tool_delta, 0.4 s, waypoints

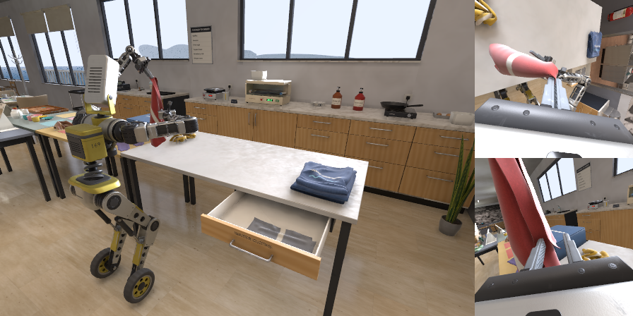R -508 324 1702, -38 -9 92, 93 0 38, 36. L -578 99 1701, 61 77 -22, 51 -58 -63, 2. Base. Camera 1448, 0 37 93, 100 -1 0

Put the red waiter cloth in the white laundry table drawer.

R500501500500500500484 L500500500500500500499 B500500500
